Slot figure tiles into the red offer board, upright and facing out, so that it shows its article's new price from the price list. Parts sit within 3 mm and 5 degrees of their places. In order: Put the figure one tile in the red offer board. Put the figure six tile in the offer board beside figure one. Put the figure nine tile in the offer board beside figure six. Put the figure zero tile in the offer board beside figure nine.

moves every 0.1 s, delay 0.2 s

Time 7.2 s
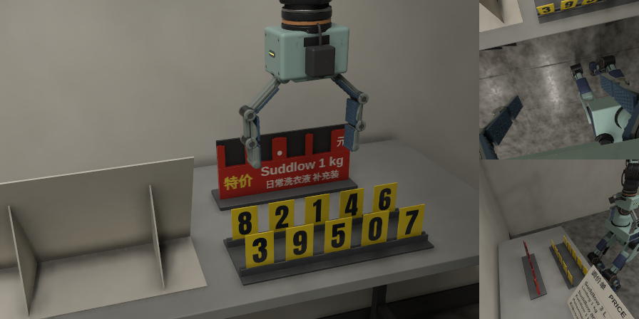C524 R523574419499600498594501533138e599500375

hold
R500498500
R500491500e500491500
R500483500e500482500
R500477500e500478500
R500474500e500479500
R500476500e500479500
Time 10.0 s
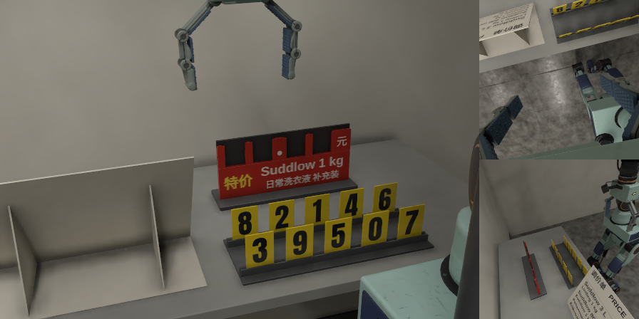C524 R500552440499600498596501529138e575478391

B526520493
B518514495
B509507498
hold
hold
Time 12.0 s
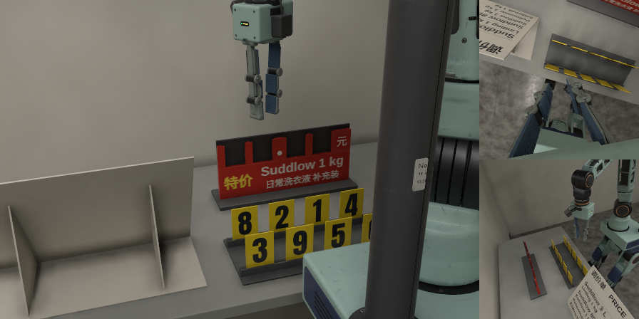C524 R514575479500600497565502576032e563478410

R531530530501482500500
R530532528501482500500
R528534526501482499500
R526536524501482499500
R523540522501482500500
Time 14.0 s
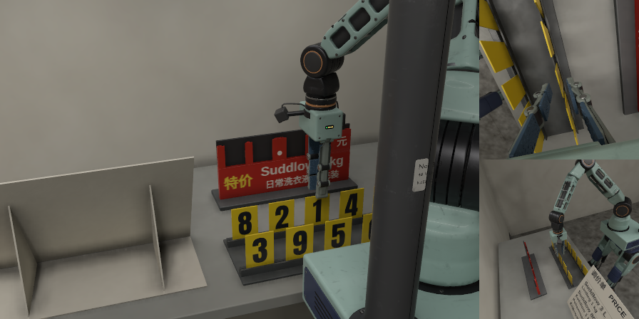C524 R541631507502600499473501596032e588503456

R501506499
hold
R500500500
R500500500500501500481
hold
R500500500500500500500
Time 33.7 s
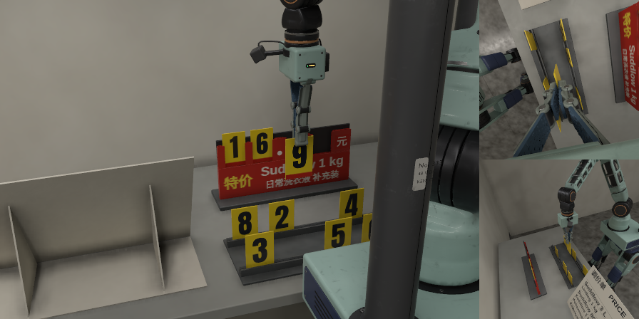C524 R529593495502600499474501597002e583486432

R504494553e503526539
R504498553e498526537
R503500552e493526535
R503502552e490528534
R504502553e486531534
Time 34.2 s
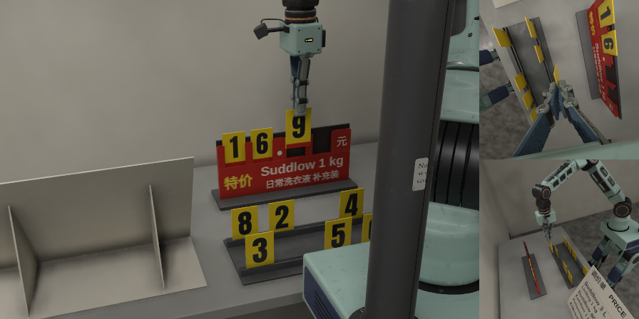C524 R532589523502600498473503596002e584499452

R504501554e482534533
R503501552
R503504545
R502506534
R501506521
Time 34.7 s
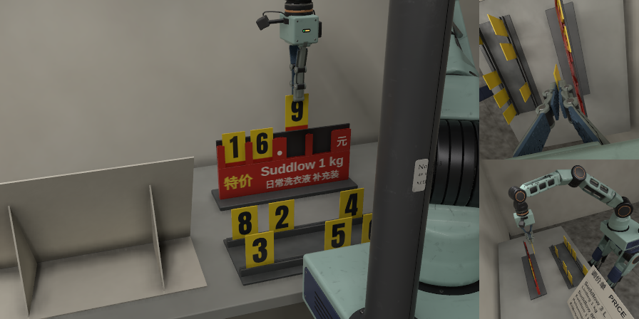C524 R534589551502600497473503596002e576517471

R501506511
hold
R500501502
hold
R500500500
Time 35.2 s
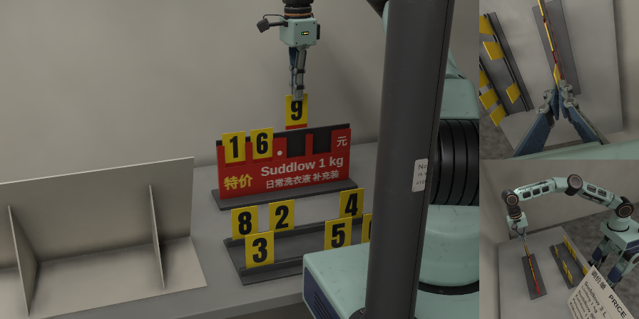C524 R535592559502600499473502596002e569526477

hold
R500501499
R499505500
R499509500
R499513501
R500518501
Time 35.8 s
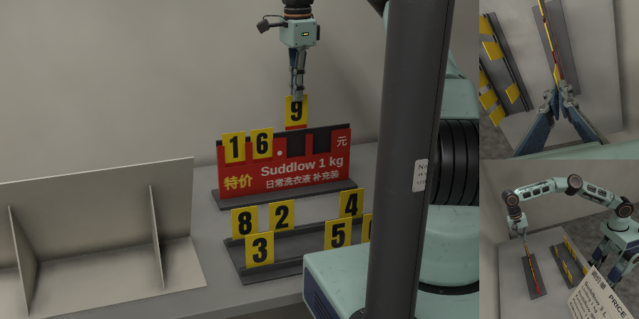C524 R535593559502600499473502596002e569526477

R500523501
R500528500
R499529500
R499524500
R500518500
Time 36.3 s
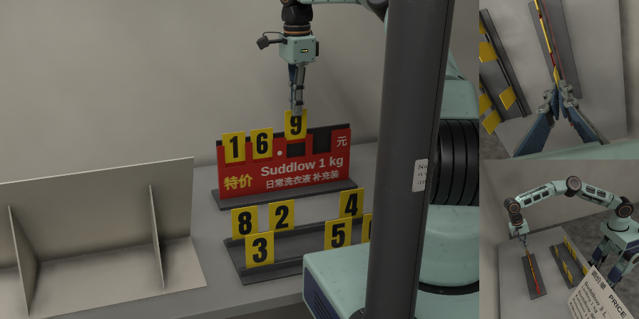C524 R534606559502600499473502596002e571530479

R500510500
R500503500
hold
hold
R500501500499501500514
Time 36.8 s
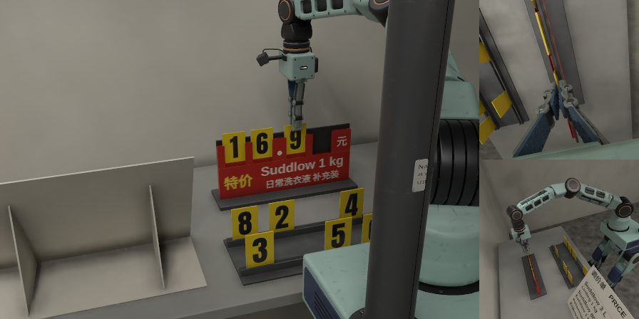C524 R534612559502600499473502596002e571531480

hold
R500500500500500500500
hold
hold
hold
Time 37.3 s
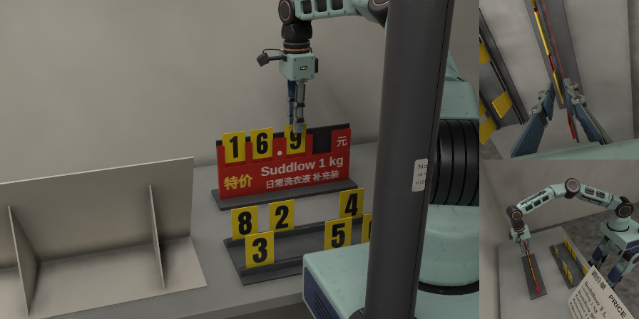C524 R534612559502600498474502596020e571532480

R500496500500500500512
R500487500
R503481495e506491496
R507480485
R514486473
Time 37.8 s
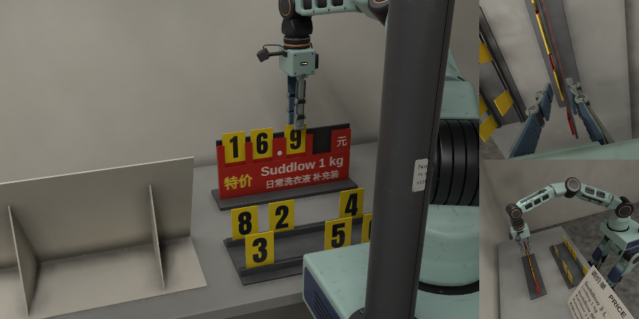C524 R534608559502600499474502596032e571531479

R518494462
R521501454
R523504453e532469468
R522504453e528473468
R522504453e523474466
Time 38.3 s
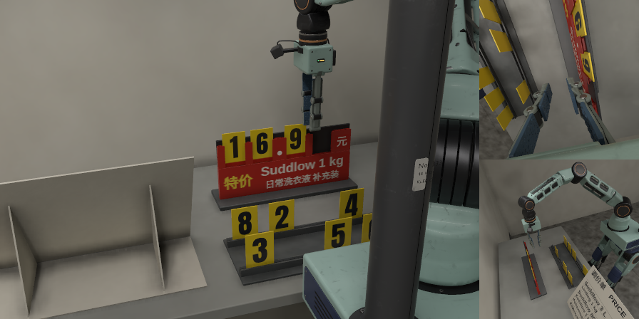C524 R543605541502600499474501596032e585515468

R522504452499500500500e518475464
R522504454e515477464
R522505454e512479464
R522506455e509480465
R522510455e507482466
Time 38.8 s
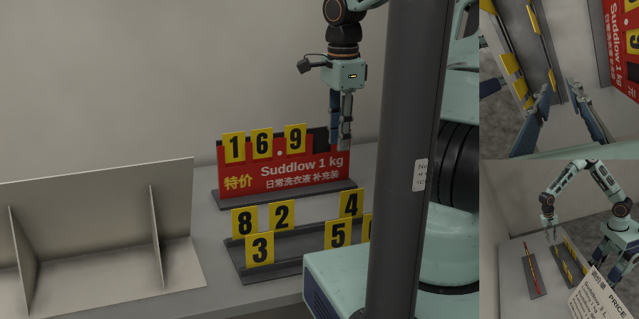C524 R555607515502600500474501596032e596500448

R521514455e505485468
R520520459e504490474
R518527464e504495485
R514531474e505501498
R507531486e505507510
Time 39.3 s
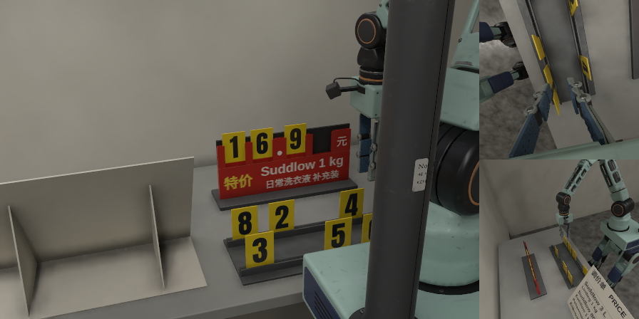C524 R566615491502600500474501596032e599491430

R502524496e504508515
R500516499e502506512
R500508500e501503507
R500503500e500501502
hold
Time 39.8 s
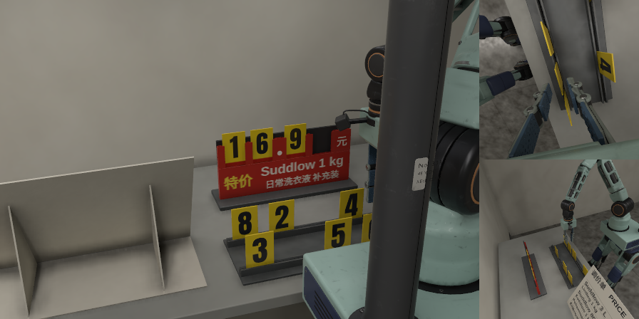C524 R569628486502600499474502596032e601493433

R500500500
hold
R500505500501500500500
R499512500
R499516500501500499487
R499515500
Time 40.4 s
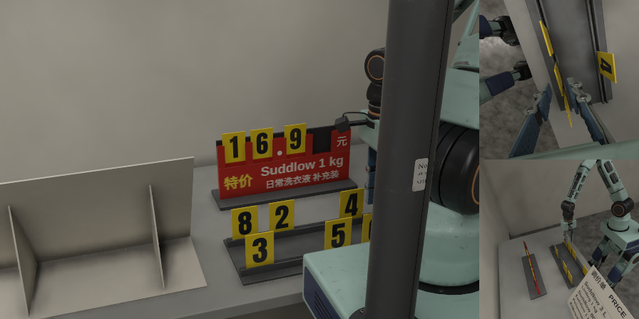C524 R569629486502600499474501596032e601494434

R500510500500500500500
hold
hold
R500500500500500500481
hold
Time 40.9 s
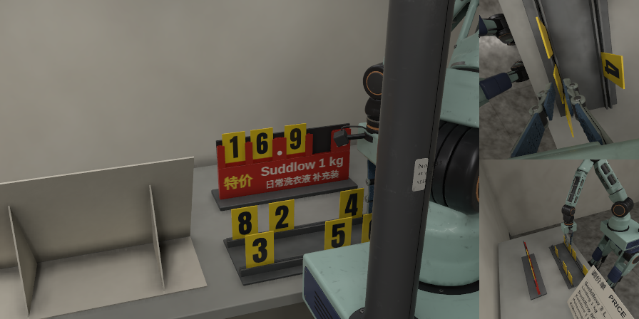C524 R569635486503600500474501596019e601496439

hold
hold
R500498500
R500490500
R500480500
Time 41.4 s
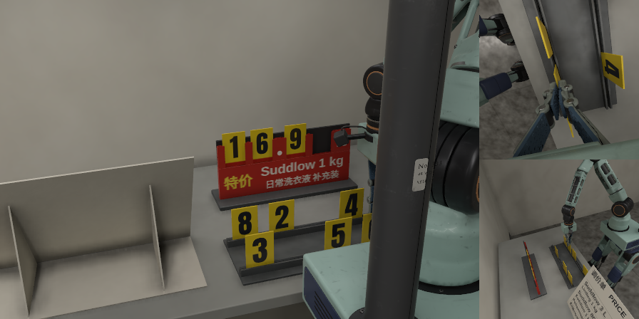C524 R569635486503600500474501596002e601497439

R500469500e500487476
R500460502e498485471
R499455506e495486472
R497453511e493488477
R496455517e495493487
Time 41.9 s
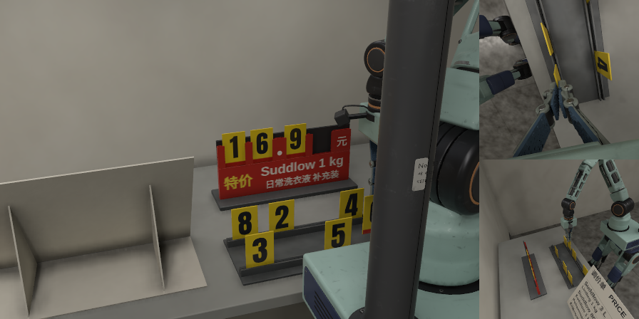C524 R569620487503600500474501596002e599489426

R494458523
R493463531
R492469537
R490476543
R489482547500500500500
